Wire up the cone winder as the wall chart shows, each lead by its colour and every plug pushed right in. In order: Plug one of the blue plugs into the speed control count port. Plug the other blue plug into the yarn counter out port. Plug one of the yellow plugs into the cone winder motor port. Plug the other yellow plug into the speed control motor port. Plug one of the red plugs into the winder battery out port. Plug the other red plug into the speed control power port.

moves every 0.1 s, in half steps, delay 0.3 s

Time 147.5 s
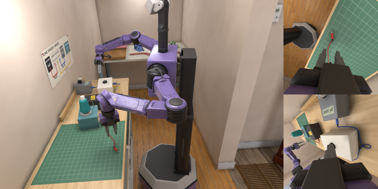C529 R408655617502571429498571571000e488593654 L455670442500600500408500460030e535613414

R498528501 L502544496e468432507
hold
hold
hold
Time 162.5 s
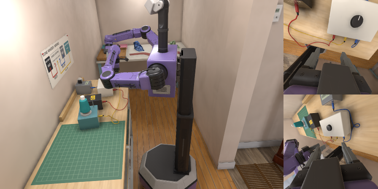C529 R427638634502571429498571571070e510586667 L449655590499600500486500599069e449619508

hold
L502498499
hold
hold
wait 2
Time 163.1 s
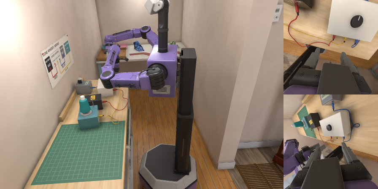C529 R428638634503571429498571571070e510586667 L449655590499600500486500599069e449619508

hold
hold
hold
hold
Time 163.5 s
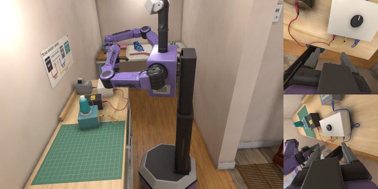C529 R428638634503571429498571571070e510586667 L449655590499600500486500599069e449618508

hold
hold
hold
hold
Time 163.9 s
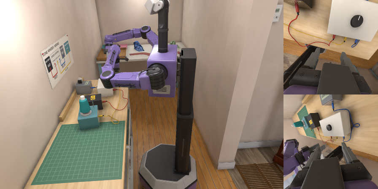C529 R428638634503571429498571571070e510586667 L449655590499600500486500599069e449618508

done
